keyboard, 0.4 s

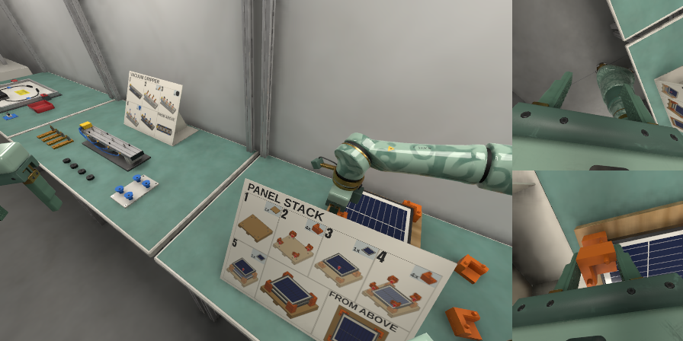R 222 485 369, 0 100 0, 54 0 84, 49. L -415 300 237, 0 100 0, 97 0 26, 77. Base. Camera 615, 0 66 75, 100 0 0

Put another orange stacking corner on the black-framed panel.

R> d1 f6 s1 x10
